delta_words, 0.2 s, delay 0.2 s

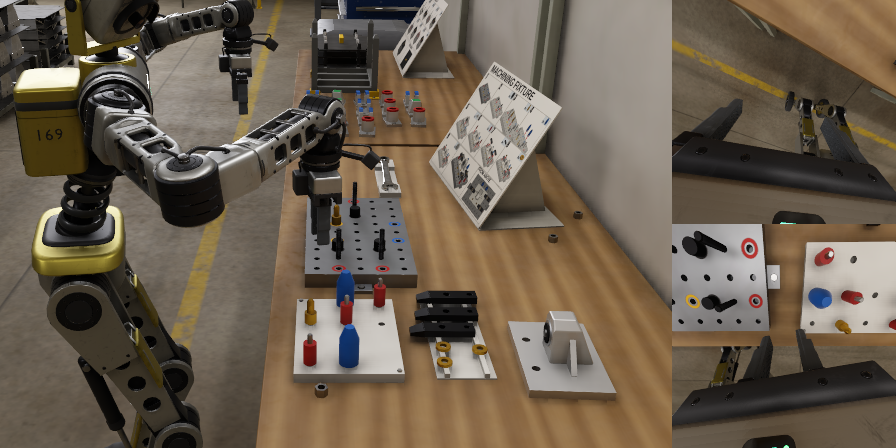R -18 565 1224, 1 100 0, 24 0 -97, 34. L -222 508 1837, 0 100 0, 24 0 -97, 110. Base. Camera 690, 1 41 91, 100 -2 0

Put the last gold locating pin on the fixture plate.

R left 11 down 5 near 95 tipaway 0 L right 0 tipaway 0
